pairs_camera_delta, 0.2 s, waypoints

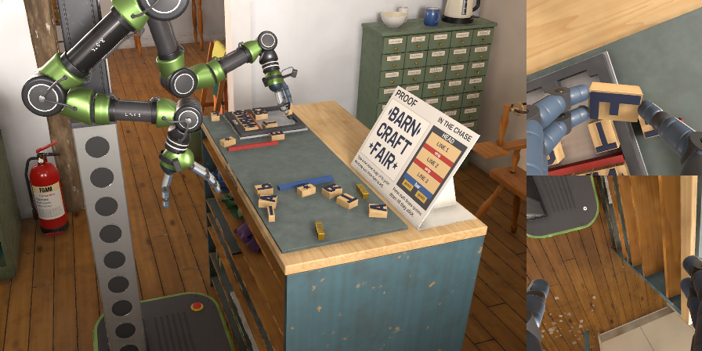R -197 53 1579, 27 83 49, 95 -32 2, 126, tips 0 -75 146, 12 74 147, -12 74 147. L 83 -254 2101, 37 73 57, -8 64 -76, 45, tips 0 31 145, 12 -31 147, -12 -31 147. Base. Camera 876, -1 -89 -47

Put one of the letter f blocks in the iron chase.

R: position x=+0 y=+0 z=+0 index index_x=+0 index_y=+0 index_z=+0 middle middle_x=+0 middle_y=+0 middle_z=+0 | L: position x=-13 y=-2 z=+14 rotation rx=-9.2 ry=-19.4 rz=-6.1 grip=-15 thumb thumb_x=+0 thumb_y=-11 thumb_z=-2 index index_x=+0 index_y=+8 index_z=-2 middle middle_x=+0 middle_y=+8 middle_z=-1 | base forward=+0 left=+0 turn_left=+0.0
